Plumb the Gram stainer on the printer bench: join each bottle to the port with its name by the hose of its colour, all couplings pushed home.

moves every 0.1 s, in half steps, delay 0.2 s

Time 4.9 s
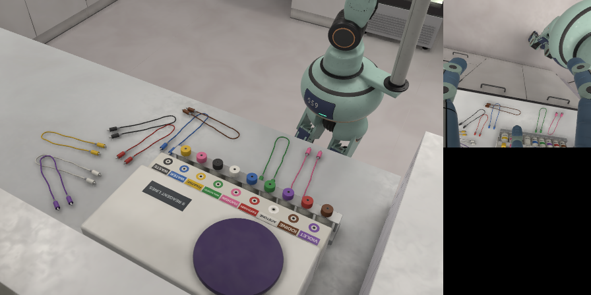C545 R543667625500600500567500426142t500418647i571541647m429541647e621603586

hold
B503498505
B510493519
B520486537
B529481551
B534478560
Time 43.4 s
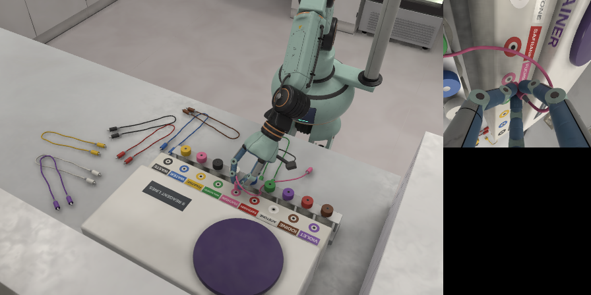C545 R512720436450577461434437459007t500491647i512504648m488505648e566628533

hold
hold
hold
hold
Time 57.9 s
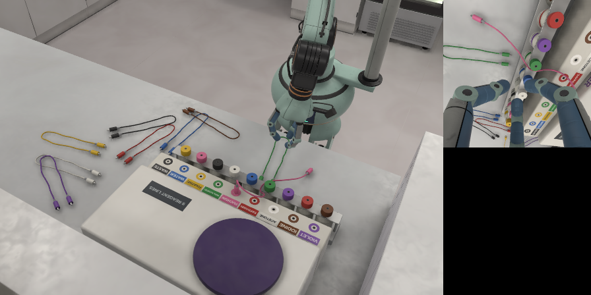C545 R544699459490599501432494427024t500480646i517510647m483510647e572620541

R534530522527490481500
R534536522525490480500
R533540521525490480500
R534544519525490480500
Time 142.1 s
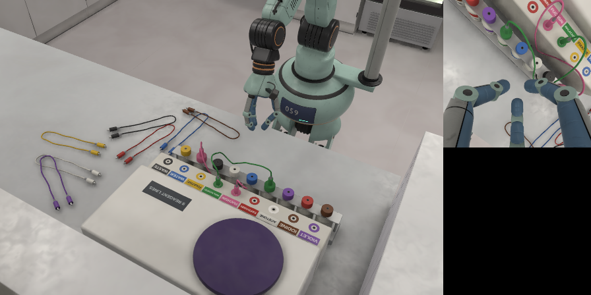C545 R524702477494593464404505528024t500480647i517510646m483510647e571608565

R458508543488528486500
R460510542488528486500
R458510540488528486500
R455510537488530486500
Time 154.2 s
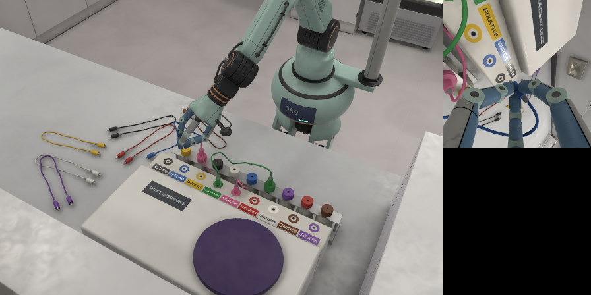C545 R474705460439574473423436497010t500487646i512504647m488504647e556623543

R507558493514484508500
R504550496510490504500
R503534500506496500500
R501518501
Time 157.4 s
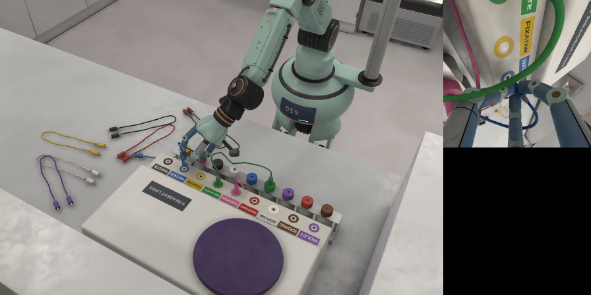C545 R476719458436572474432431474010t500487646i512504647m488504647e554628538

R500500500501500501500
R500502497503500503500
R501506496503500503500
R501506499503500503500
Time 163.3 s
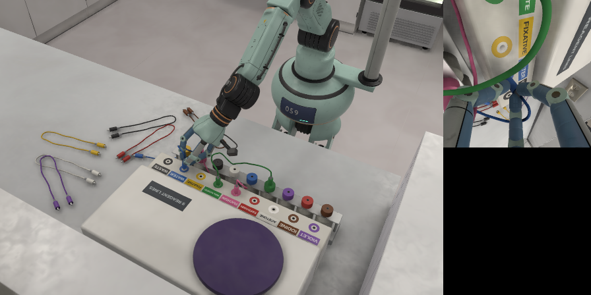C545 R475719458440576476429435472010t500480646i509503644m491503644e553629537

R497510500
R497512500
R499514499
R499516499
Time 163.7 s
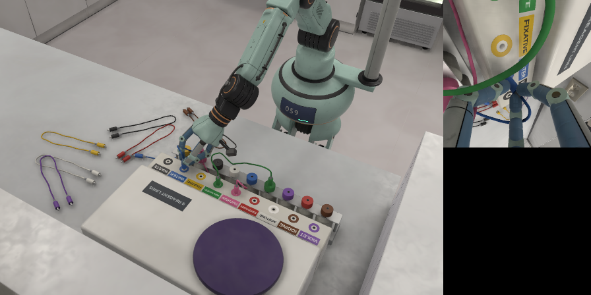C545 R474719458440576476429435472010t500480646i509503644m491503644e553630537

R499516499
R500516500
R500518500
R499518499
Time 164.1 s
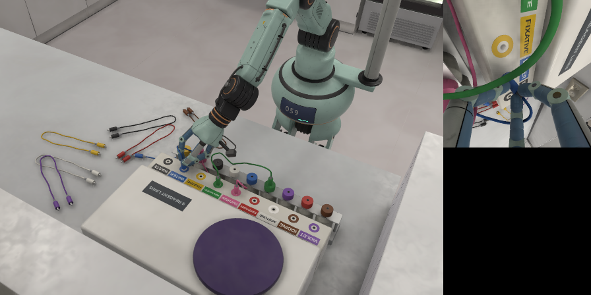C545 R474720458440576476429435473011t500480646i509505644m491505644e552630537

R499516499
hold
hold
hold
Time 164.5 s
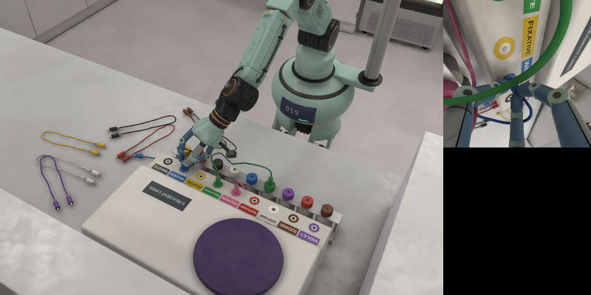C545 R474721458440576476429435473011t500480646i509505644m491505644e552630536

R499508499
R499502499
R499498499
R499492501
R500490500
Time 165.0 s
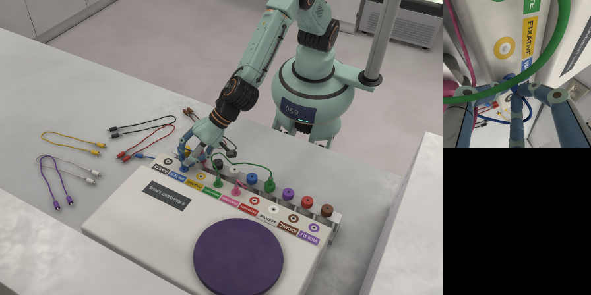C545 R474721458440576476429435472010t500480646i509504644m491504644e553630536

R500490500i490499495
R501492499m509500496
Rm509500496
Rm509499496
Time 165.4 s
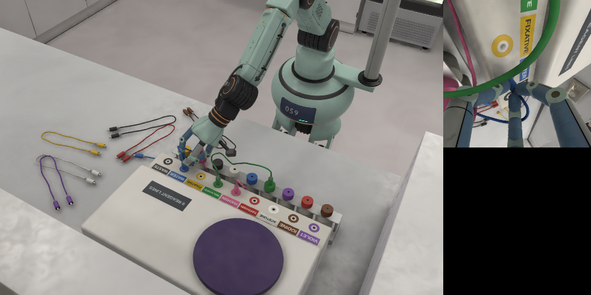C545 R474720458440577476429436472009t500480646i509501644m491501644e553630537

hold
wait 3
R503494503
hold
hold
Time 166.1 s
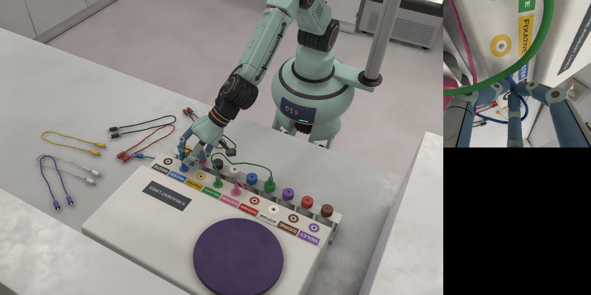C545 R474719458440577476429436472009t500480646i509501644m491500644e553630537

hold
R514484505501496501500i511510503m489511503
R526470511504492501500i512512504m487513503
R533458515509484506500i514511504m486514503
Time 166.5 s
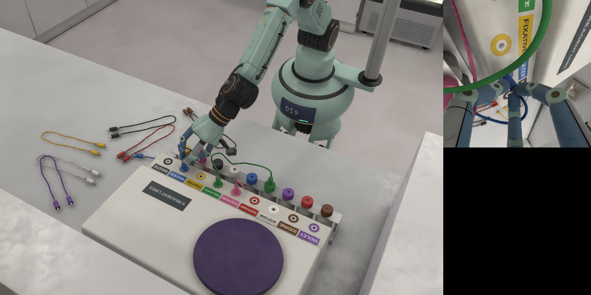C545 R474719458440576476429436472009t500480646i508501644m491500644e553629537

R533456512514478508500i505503501m495505501
R526460508517474511500i500499500m501499500
R518468507517474511500
R511472505519474512500i498498500
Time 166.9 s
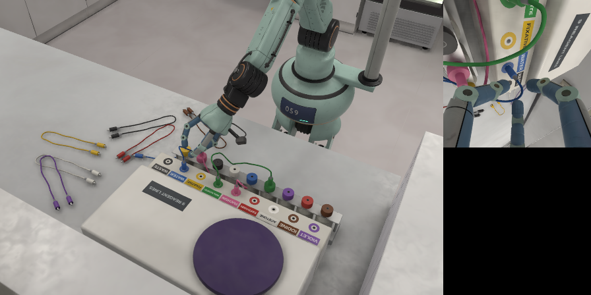C545 R481710460440575474435435460029t500480646i520513647m479513647e558623543

R507474507519474512500
R503478508520476511500
R502480510521476512500
R500484508521476512500
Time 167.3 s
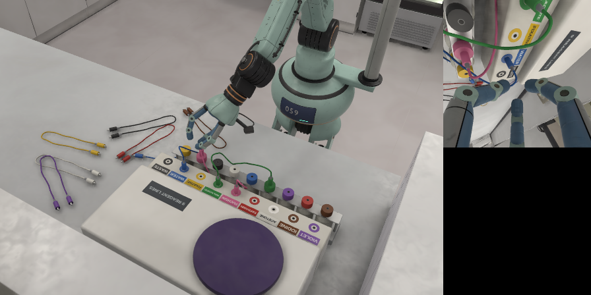C545 R484704462438573472452436440025t500480647i518510647m482510647e561619547

R499484510521476512500
R497486511521478512500
R499486510521478512500
R496486510521478512500
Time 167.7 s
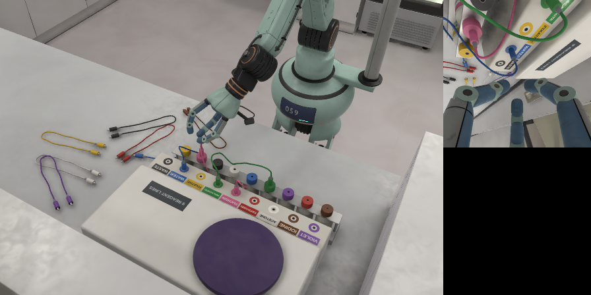C545 R484699464437572472471444423025t500480647i517510647m482510647e563617549

R495488511521478512500
R493492513521478512500
R490494513524478512500
R487494513524478512500
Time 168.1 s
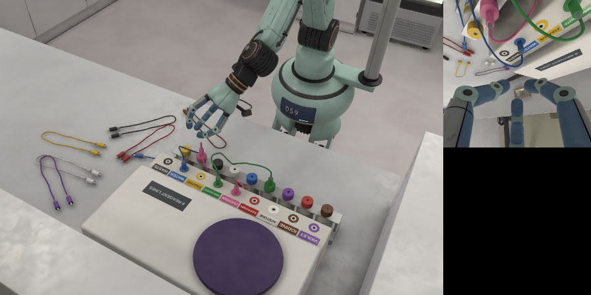C545 R483697466435570473490456411025t500480647i517510647m482510647e564615551

R485496513524480512500
R482500516524480512500
R479502516526482511500
R478502517526482511500
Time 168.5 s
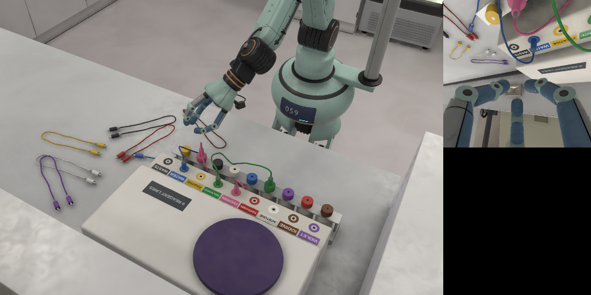C545 R480695469432569474509473404025t500480647i517510647m482510647e563615552

R475502517526482511500
R472506520527482510500
R466508523527484510500
R461510526527484510500
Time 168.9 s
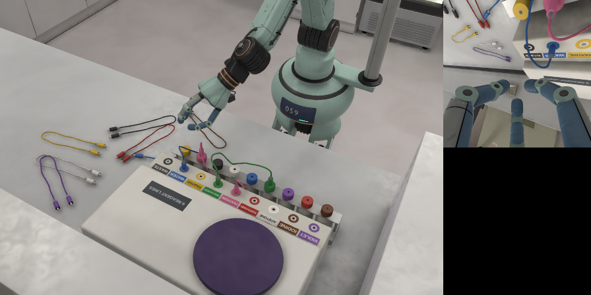C545 R475696473430568478524493403025t500480647i517510647m482510647e562615553

R458512526528484508500
R454516530530486509500
R450520532530486509500
R445524533530486507500
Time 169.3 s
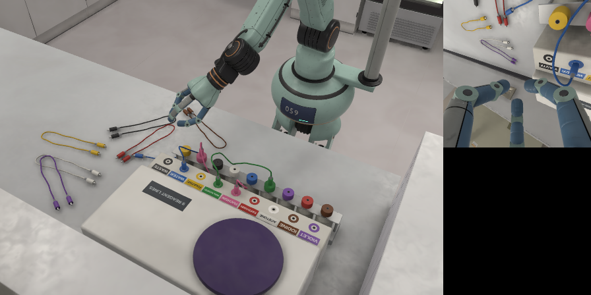C545 R467698479428567483536516408024t500480647i517510647m482510647e558617552

R443528533530488507500
R444528535530488507500
R447528535531486505500
R450530532533486504500
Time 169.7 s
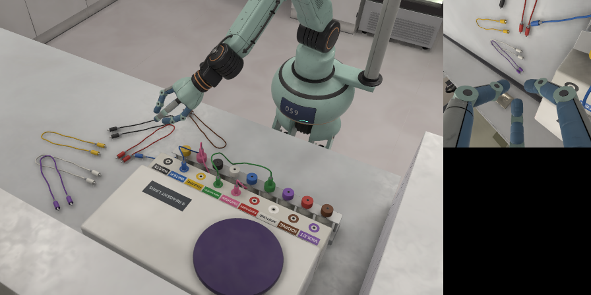C545 R455703486426566491544538419024t500480647i517510647m482510647e552621549

R451534528531486502500
R455538523530486501500
R462540519530484501500
R470544513528484500500
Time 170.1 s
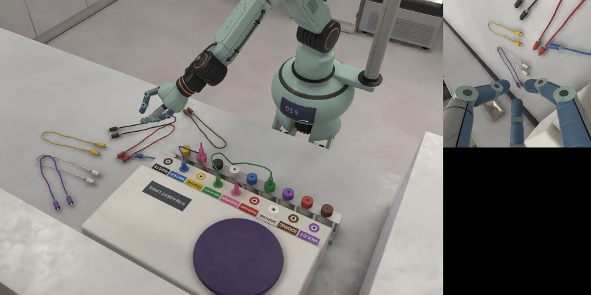C545 R443710493425566498551557435024t500480647i517510647m482510647e545626547

R478550509527484498500
R486556503528482497500
R491560497528480497500
R494568497527480495500
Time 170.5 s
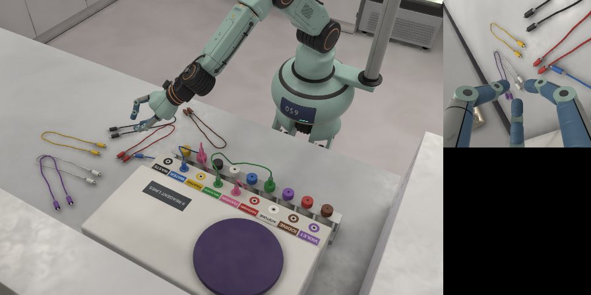C545 R436720497425566504558568456024t500480647i517510647m482510647e538633544

R497572497525482494500
R497574497523484494500
R497570497517488494500
R497554497510494496500
